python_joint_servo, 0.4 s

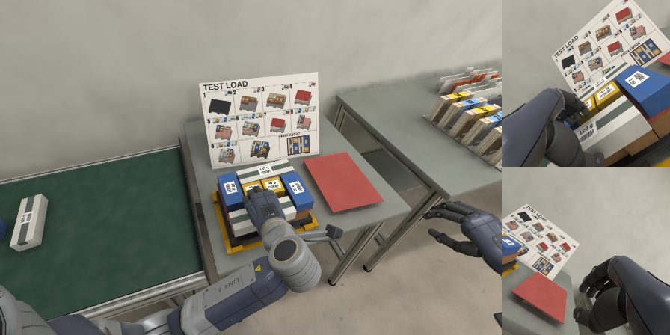R joints 82 11 -25 103 84 -85 -66, 431 -361 172, 64 30 -71, 64 30 71, 23, tips 15 28 125, 21 65 126, 4 65 125, -12 66 121, -28 67 110. L joints -23 17 -36 102 -52 -98 65, 451 17 118, 39 16 -91, -83 -35 -42, 59, tips 15 -9 125, 21 -84 126, 4 -82 125, -12 -83 122, -27 -86 109. Torso joints 582. Base. Camera 111 8 643, 68 9 -73, 12 -99 0
right.servo_j([1.429, 0.192, -0.435, 1.795, 1.467, -1.479, -1.152])
right.gripper.move(0.023)
right.move_thumb(0.015, 0.028, 0.125)
right.move_index(0.021, 0.065, 0.126)
right.move_middle(0.004, 0.065, 0.125)
right.move_ring(-0.012, 0.066, 0.121)
right.move_little(-0.028, 0.067, 0.110)
left.servo_j([-0.405, 0.296, -0.623, 1.784, -0.903, -1.707, 1.143])
left.gripper.move(0.059)
left.move_thumb(0.015, -0.009, 0.125)
left.move_index(0.021, -0.084, 0.126)
left.move_middle(0.004, -0.082, 0.125)
left.move_ring(-0.012, -0.083, 0.122)
left.move_little(-0.027, -0.086, 0.109)
torso.move(0.582)
base.move(0.000, 0.000, 0.000)

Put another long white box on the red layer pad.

left.servo_j([-0.381, 0.303, -0.606, 1.775, -0.886, -1.675, 1.125])
left.gripper.move(0.058)
left.move_thumb(0.015, -0.010, 0.125)
left.move_index(0.021, -0.083, 0.126)
left.move_middle(0.004, -0.083, 0.125)
